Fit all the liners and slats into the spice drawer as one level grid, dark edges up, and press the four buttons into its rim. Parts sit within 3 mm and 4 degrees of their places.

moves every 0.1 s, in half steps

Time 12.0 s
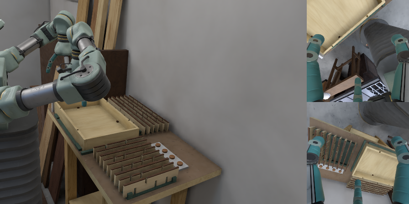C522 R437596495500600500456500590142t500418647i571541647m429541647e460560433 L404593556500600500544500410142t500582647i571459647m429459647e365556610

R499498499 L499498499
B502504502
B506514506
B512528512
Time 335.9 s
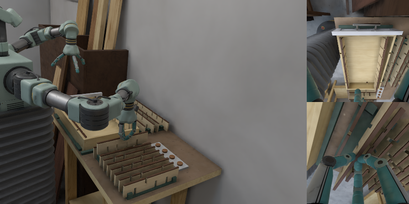C522 R484652518501600502558501418002t500486646i504504645m494504644e460594450 L387612638500600501544499590142t500609627i595445629m405445629e324574661

R496528499
R497522500
R497516500
hold
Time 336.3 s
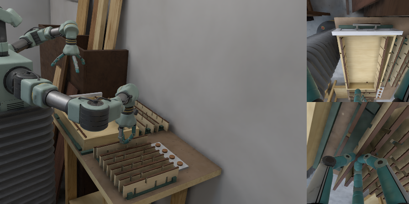C522 R483657518501600502558501418002t500486646i504504645m494504644e460595450 L387612638500600501544499590142t500609627i595445629m405445629e324574661

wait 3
R497498500
hold
R497502503499500501500
R497502503
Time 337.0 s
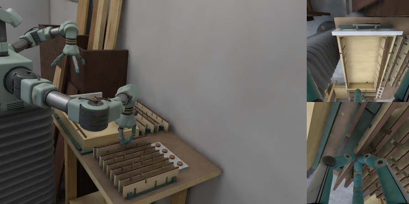C522 R483658518501600502558501418002t500486646i504504645m494504644e460595450 L387612638500600501544499590142t500609627i595445629m405445629e324574661

R497504503
R497506500
R497506500
R497506500
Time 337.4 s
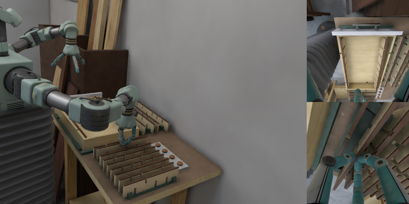C522 R483659519500600501558501418002t500486646i504504645m494504644e461596451 L387612638500600501544499590142t500609627i595445629m405445629e324574661

R497506500
R496508501
R496508501
R496506501
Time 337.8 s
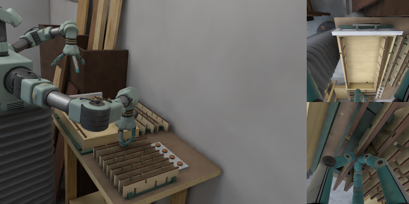C522 R483661519500600501558501418002t500486646i504504645m494504644e461596451 L387612638500600501544499590142t500609627i595445629m405445629e324574661

R496506499
R496504499
R497504500501500501500
R497502500
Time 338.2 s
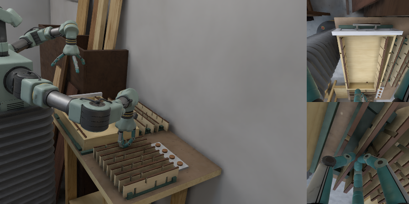C522 R483662519500600501558501418002t500486646i504504645m494504644e461596451 L387612638500600501544499590142t500609627i595445629m405445629e324574661

R499500499
hold
hold
R497496500
hold
